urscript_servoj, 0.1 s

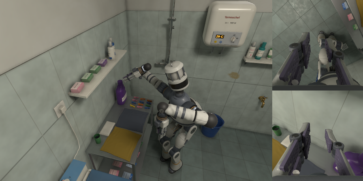R joints 151 79 109 133 -105 -108 53, 352 -382 1161, 83 -34 -44, -32 -94 12, 29. L joints 163 38 61 95 -49 -96 57, 376 199 1042, 0 0 -100, 16 -99 0, 29. Torso joints 403. Camera 829 726 1895, -38 -72 -59, -87 49 -3
servoj([2.6340, 1.3866, 1.8982, 2.3234, -1.8276, -1.8878, 0.9277]) # right
rq_move(194) # right
servoj([2.8440, 0.6701, 1.0578, 1.6653, -0.8538, -1.6740, 1.0009]) # left
rq_move(193) # left
set_torso([0.403])

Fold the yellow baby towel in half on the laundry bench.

servoj([2.5739, 1.3132, 1.8458, 2.3493, -1.7559, -1.8503, 0.9922]) # right
servoj([2.8049, 0.6748, 1.0636, 1.6828, -0.8789, -1.6356, 1.0381]) # left
